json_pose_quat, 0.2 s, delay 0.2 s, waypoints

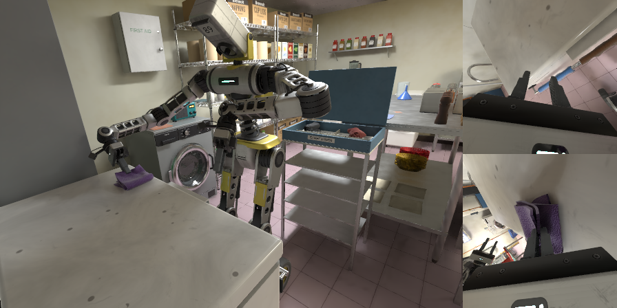R 531 -227 889, 0 74 -67, -2 -67 -74, 6. L 402 198 960, 55 18 -82, -67 -48 -56, 40. Base. Camera 880 715 1266, -68 -64 -34, -67 74 -6
{"right": {"position": [0.531, -0.227, 0.889], "rotation": [0.406, -0.914, 0.008, 0.001], "gripper": 0.006}, "left": {"position": [0.402, 0.198, 0.960], "rotation": [0.222, -0.836, 0.457, -0.206], "gripper": 0.040}, "base": [0.000, 0.000, 0.000]}

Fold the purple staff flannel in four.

{"right": {"position": [0.531, -0.230, 0.883], "rotation": [0.407, -0.914, 0.008, 0.000], "gripper": 0.005}, "left": {"position": [0.401, 0.198, 0.960], "rotation": [0.222, -0.835, 0.459, -0.209]}}
